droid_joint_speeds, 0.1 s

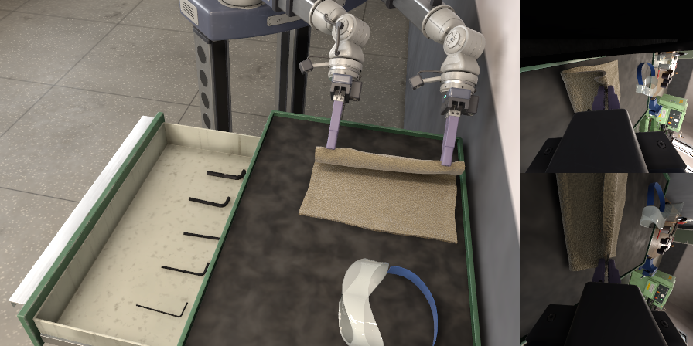R joints 3 33 68 -35 -58 -38, 671 -316 1046, 50 -51 -70, 49 -49 72, 5. L joints -17 144 144 25 -51 53, 829 -151 1045, 51 -50 -70, 50 -50 71, 5. Torso joints 723. Camera 1282 -862 1687, -64 39 -67, 52 86 0

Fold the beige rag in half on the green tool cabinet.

[0.33, 0.114, 0.112, 0.66, -0.19, -0.54, 0.92, -0.15, 0.124, 0.124, -0.44, -0.40, 0.38, 0.92, 0.000]
